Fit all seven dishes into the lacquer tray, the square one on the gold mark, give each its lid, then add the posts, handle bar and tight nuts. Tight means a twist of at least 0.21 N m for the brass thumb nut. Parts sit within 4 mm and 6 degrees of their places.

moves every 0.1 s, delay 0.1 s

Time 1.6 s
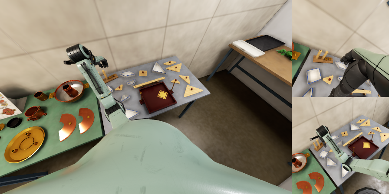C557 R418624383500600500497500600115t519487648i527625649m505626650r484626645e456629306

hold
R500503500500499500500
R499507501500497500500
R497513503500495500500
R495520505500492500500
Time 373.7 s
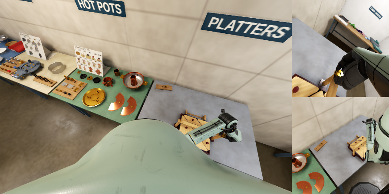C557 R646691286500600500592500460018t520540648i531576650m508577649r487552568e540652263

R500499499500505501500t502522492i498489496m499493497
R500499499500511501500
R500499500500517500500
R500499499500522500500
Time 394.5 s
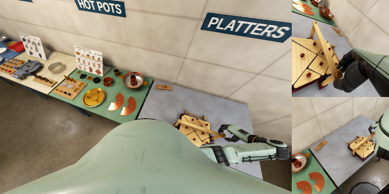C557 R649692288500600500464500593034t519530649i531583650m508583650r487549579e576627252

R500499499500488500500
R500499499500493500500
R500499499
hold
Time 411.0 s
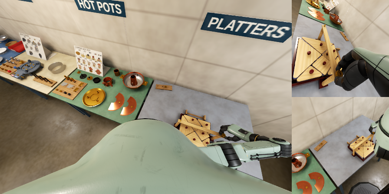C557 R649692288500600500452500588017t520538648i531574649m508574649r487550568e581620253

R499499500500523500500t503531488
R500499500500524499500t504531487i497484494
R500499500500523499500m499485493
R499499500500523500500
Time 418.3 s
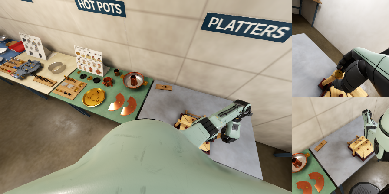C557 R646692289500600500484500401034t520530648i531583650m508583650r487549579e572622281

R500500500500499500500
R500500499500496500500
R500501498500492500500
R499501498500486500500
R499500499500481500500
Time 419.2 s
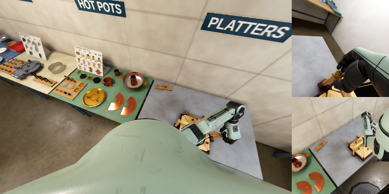C557 R646692287499600501527501404034t520530648i531583650m508582650r486549579e559636276

R500500499500466499500
R500500500500466500500
R500500500500466500500
R500500499500466499500
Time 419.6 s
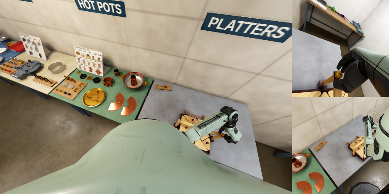C557 R646692287499600500572501431034t520530648i531583650m508582650r486549579e547647269

R499501499501466499500
R500501500501467500500
R500500500501467500500
R500500500501467500500
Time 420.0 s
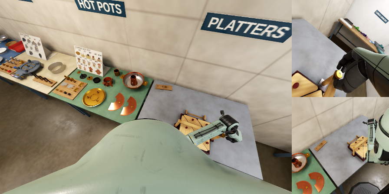C557 R647692286499600499597500475034t520530648i531583650m508582650r486549579e539653261

R501501500501468500500
R500501500501468500500
R500501500501468500500
R500501500501468500500
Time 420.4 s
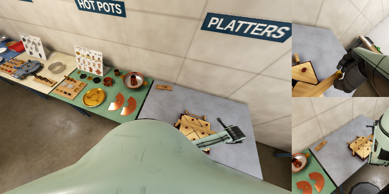C557 R648692286500600499598501519034t520530648i531583650m508582650r486549579e538654255

R500500500501467501500
R501500500501466501500
R501500500501466501500
R501500500501466501500
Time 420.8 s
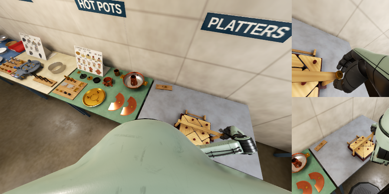C557 R648692286501600499573500569034t520530648i531583650m508582650r486549579e545651252

R501500500501466501500
R500499500501466501500
R500499500501466502500
R501498499500466502500
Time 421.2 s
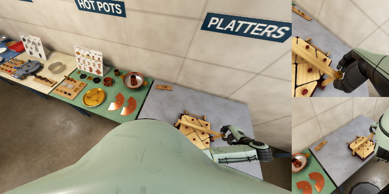C557 R649692287501600499529500596034t520530648i531583650m508582650r486549579e557644250

R500498500500467501500
R499499501500468501500
R499500501500471501500
R500499500500476501500
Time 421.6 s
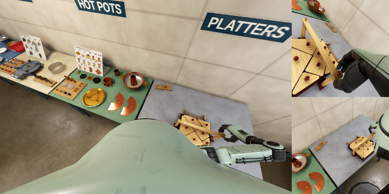C557 R649692288501600500485500599034t520530648i531583650m508582650r486549579e572631252

R500499499500482501500
R500500498500487500500
R500500498500493500500
hold
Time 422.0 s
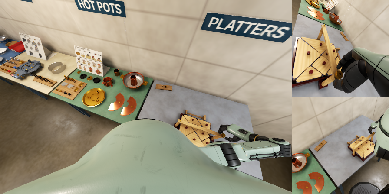C557 R649692288500600500451500587034t520530648i531583650m508582650r486549579e582619254

R500499500499499500500
hold
R499500500500500500500i500501500
Rt500503500i500497500m500496500
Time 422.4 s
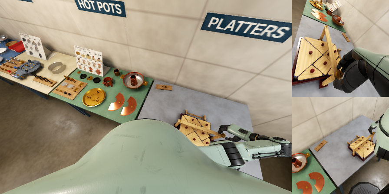C557 R649692288500600500449500586034t520530648i531583650m508582650r486549579e584617254

R500500500t500504500i500496500m500495500
Rt500504500m500495500
Rt500504500i500496500m500495500
Rt500503500i500496500m500498500
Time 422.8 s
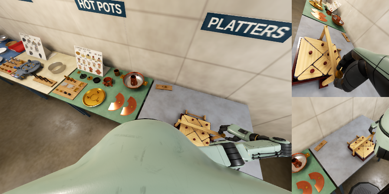C557 R649692288500600500449500586026t520533648i531579650m508578650r486549579e584617254

Rt499503500i500496500m500501500
Rt499499500i500496500
Rt500505498i500497499m500495498
Rt502518494i499492497m499489496r500500497
Rt503528490i498487495m499485494
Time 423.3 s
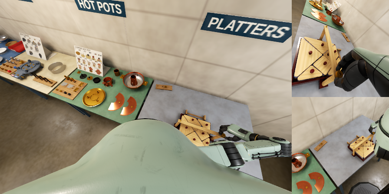C557 R649692288500600500449500586021t520536648i531575650m508576650r486549579e584617254

Rt502522493i498489497m499489496r500500496
Ri498490497r500500497
Rr500500497
Rr500500497
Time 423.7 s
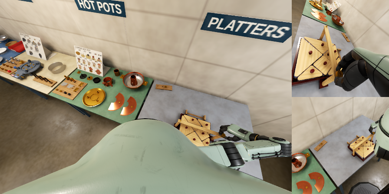C557 R649692288500600500449500586018t520538648i531575650m507575649r486549574e584617254

Rr500501497
hold
Rr500501497
hold
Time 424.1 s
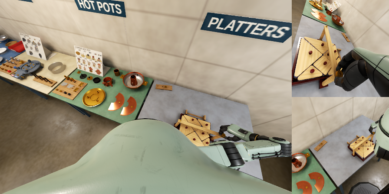C557 R649692288500600500449500586018t520538648i530575650m507575649r486550571e584617254

Rt501521493r500501497
R500499500500503500500
R500499500500508500500
R499499500500514500500
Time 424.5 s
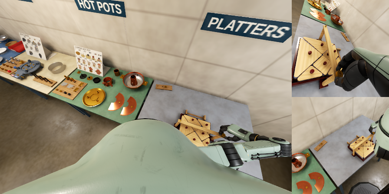C557 R649692288500600500452500588018t519538648i530575650m507575649r486551568e583618254

R499499500500520500500
R499499500500523499500
R499499500500524499500t503523492i498489496m500488495r500501499
R500499500500523500500t503526490i498487495m500487494
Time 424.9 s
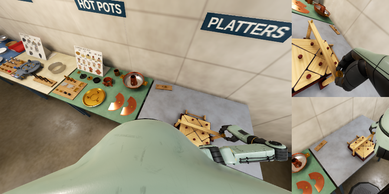C557 R649692287500600500476500597018t518538648i530574649m507575650r486551568e573630251

R500500500500523500500t504529489i498486495m500485493
R500499500500523499500t505531488i498485495m500484493
R499499500500523499500t504528490i498487496m500486494
R499499500500524500500t505531488i497485495m499484493
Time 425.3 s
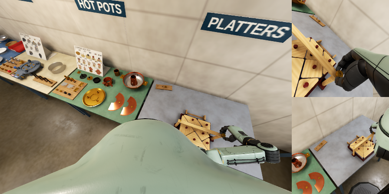C557 R649692287500600500516500599017t518538648i531574649m508575649r486552567e563640250

R499499500500524500500
R499499500500523500500
R499499500500523500500
R499499500500523499500
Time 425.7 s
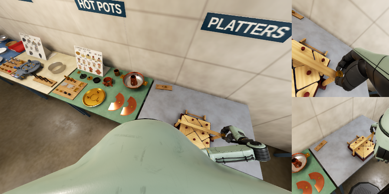C557 R648692286499600500550500587017t518539648i531574650m508575649r486552567e553647250

R499499500500523499500
R499499499500523500500
R499499499499523500500
R500499499499523500500
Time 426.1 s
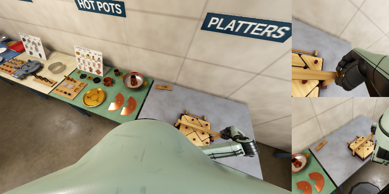C557 R648692286500600500577500564017t519539648i531574650m508575649r486552567e544651251

R500499499500524500500
R499499499500524500500
R500499500499523500500
R500499500499523500500
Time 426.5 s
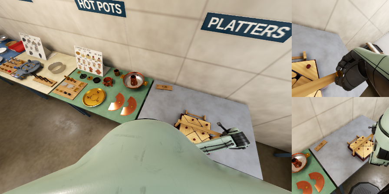C557 R647692286500600500595500532017t519539648i531574650m508575649r486552567e539654254

R499499499499523500500
R499499499500523500500
R499499499500524500500
R499500499499524500500
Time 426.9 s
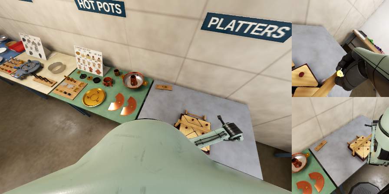C557 R647692286500600500600500502017t519539648i531574650m508575649r486552567e537654257

R499500499499523500500
R499500499499520500500
R499500499500515501500
R499499499500509501500
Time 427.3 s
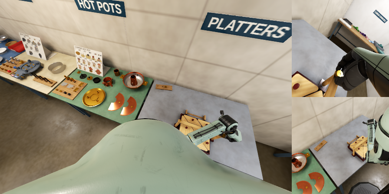C557 R646692286500600500594500466017t520539648i531574650m508574649r486552567e539653261

hold
R499500499499501500500
hold
hold
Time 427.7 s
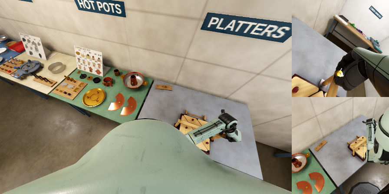C557 R646692286500600499592499460017t520539648i531574650m508574649r486552567e540652263

R499500499500503501500
R499500499500508501500
R499500500500514500500
R499500500500520500500
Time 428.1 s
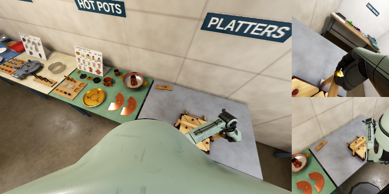C557 R646692286500600500589500455017t520539648i531574650m508574649r486552567e541651264

R499500500500524501500t503527490i498486495m500487495
R499500500500525501500t502522492i498488495m500489495
R499500500500525500500t502525491i498486495m500488495
R499500500500525500500t502520493i498489496m499490495
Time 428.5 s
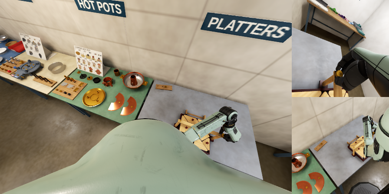C557 R646692287500600500565500424017t519538648i531574649m508575649r486552567e547647269

R499499501500524501500m499490496
R500499501500524501500
R500499500500525501500t503524492i497487496m500488495
R499499500500525501500t504522492i497489496
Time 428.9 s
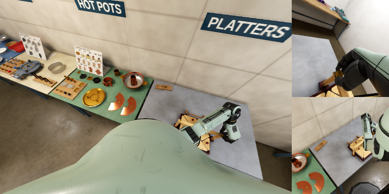C557 R646692288500600500537500407017t518539648i532574649m508575649r486552567e556639275

R499499500500524500500t504520493m500489495
R499498500500524500500t504524492i497488496m499488495
R499498500500522501500t505527490i497486495m499486494
R499499500500517501500t506531488i497485494m499484493
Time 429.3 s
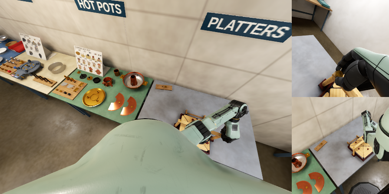C557 R646692288500600500496500400017t517538648i531574649m508575649r486552567e566629280

R498498500501510500500
R498498500501504500500
Rt508530488
hold
